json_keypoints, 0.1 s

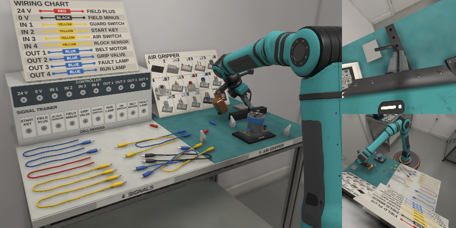R 800 -81 66, 11 -61 -79, -98 -18 0, 5. Base. Camera -397 497 485, 92 -17 -35, -17 -98 2
{"arm": {"points": [786.6, -7.9, 160.6, 812.0, -78.7, 66.3, 787.8, -83.0, 66.3]}, "base": [0.0, 0.0, 0.000]}

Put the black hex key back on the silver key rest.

{"arm": {"points": [787.5, -7.5, 179.3, 810.9, -78.8, 85.1, 790.9, -82.4, 85.0]}, "base": [0.0, -0.1, 0.000]}
